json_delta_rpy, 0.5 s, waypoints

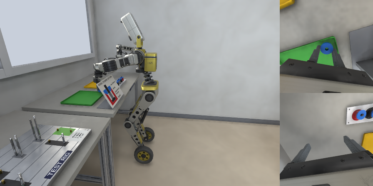R 336 -348 172, 0 0 -100, -9 100 0, 110. L 356 271 39, 0 0 -100, -86 52 0, 39. Base. Camera -151 1414 449, 12 -93 -34, -99 -13 0

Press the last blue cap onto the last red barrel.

{"left": {"position": {"x": -3.5, "y": -20.2, "z": 51.9}, "rotation": {"roll": 0.0, "pitch": -0.1, "yaw": -2.3}, "grip": 0.26}}
